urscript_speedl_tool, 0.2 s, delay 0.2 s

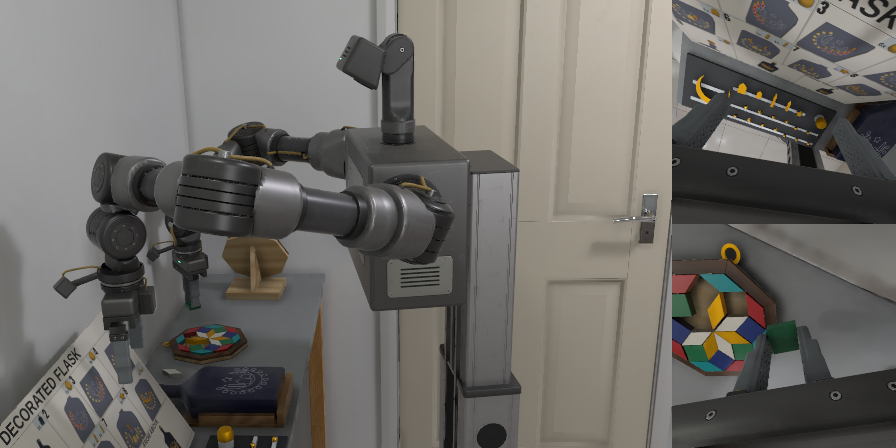R -379 728 1761, 0 100 0, -53 0 85, 28. L -338 544 1087, 0 100 0, -10 0 99, 110. Base. Camera 814, -1 29 96, 100 3 0

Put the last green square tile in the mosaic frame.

speedl(in_tool([0.043, -0.085, 0.013, -0.01, -0.02, 0.30]), a=5) # right
rq_move(200) # right
speedl(in_tool([0.000, 0.000, 0.000, 0.00, 0.00, 0.00]), a=5) # left
rq_move(0) # left
set_base([0.000, 0.000, 0.00])
